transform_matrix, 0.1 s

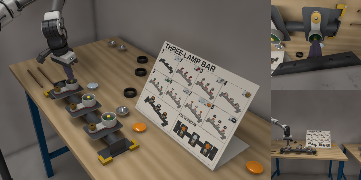R 469 -263 117, 21 4 -98, -25 97 -1, 0. Base. Camera 73 -1262 711, 50 68 -54, 80 -59 -1
matrix: -0.945 -0.252 0.208 0.469 -0.249 0.968 0.039 -0.263 -0.211 -0.014 -0.977 0.117; gripper: 0.000
base: 0.000 0.000 0.000

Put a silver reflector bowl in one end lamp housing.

matrix: -0.948 -0.252 0.196 0.482 -0.250 0.968 0.038 -0.252 -0.199 -0.013 -0.980 0.137; gripper: 0.040
